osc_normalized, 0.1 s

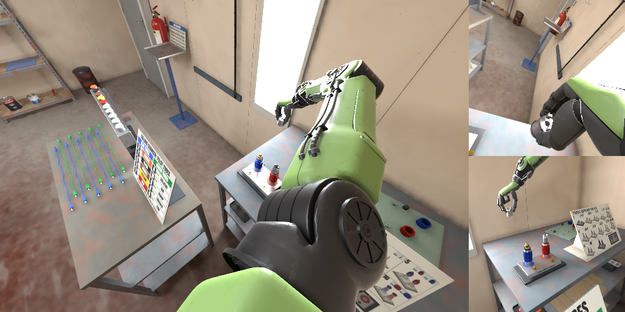R 346 -750 1134, 0 0 -100, 88 -47 0, 23, tips 14 26 124, 23 64 125, 6 64 126, -10 43 56. Base. Head -52 50. Camera 97 -62 1691, 40 -51 -77, -79 -61 0

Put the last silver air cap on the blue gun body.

[0.004, 0.018, -0.022, 0.000, 0.000, 0.000, 0.84, 0.000, 0.000, 0.000, 0.000, 0.000, 0.000, 0.000, 0.000, 0.000, 0.000, 0.000, 0.000, 0.000, 0.000, 0.000, 0.000, 0.000]
